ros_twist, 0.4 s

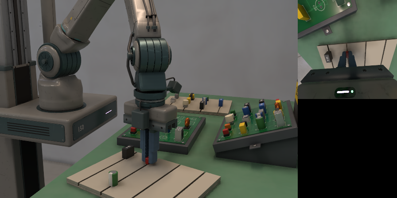R 478 -292 28, 0 0 -100, 96 -28 0, 8. Camera 699 -937 327, -32 92 -24, 94 33 1

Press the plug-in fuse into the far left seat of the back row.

twist: {linear: {x: 0.002, y: 0.009, z: 0.066}, angular: {x: 0.00, y: 0.00, z: 0.00}}
gripper: {position: 0.000}
